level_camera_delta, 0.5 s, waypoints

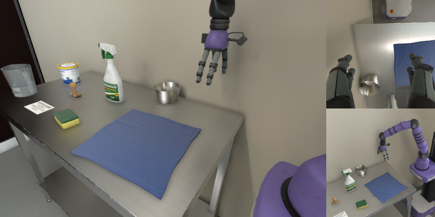R 178 200 621, 0 100 0, -58 0 -82, 126, tips 18 -74 147, 18 74 147, -18 74 147, -18 -74 147. Camera 398, 0 48 88, 100 -1 0

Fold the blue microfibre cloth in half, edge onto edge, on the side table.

R487506478500499500481t500512500i500487500m500487500r500513500
